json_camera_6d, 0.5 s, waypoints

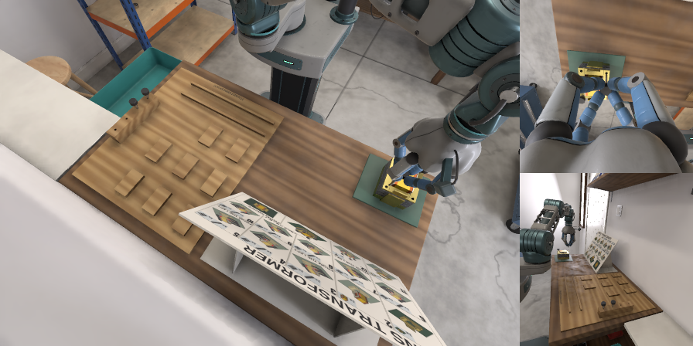R 307 -1 520, 0 42 91, -37 -84 39, 15, tips 0 -17 156, 16 0 157, 0 17 157, -18 0 157. Base. Camera 617, 1 -42 -91
{"arm": {"position": [0.307, -0.001, 0.520], "rotation": [-0.928, 0.337, -0.160, -0.373, -0.843, 0.387], "gripper": 0.015, "thumb": [0.000, -0.017, 0.156], "index": [0.016, 0.000, 0.157], "middle": [0.000, 0.017, 0.157], "ring": [-0.018, 0.000, 0.157]}, "base": [0.000, 0.000, 0.000]}

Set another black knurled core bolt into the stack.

{"arm": {"position": [0.308, -0.001, 0.527], "rotation": [-0.933, 0.324, -0.156, -0.360, -0.848, 0.389], "gripper": 0.000, "thumb": [0.000, -0.004, 0.149], "index": [-0.006, 0.000, 0.145], "middle": [0.000, -0.004, 0.144], "ring": [0.003, 0.000, 0.144]}, "base": [0.000, 0.000, 0.000]}
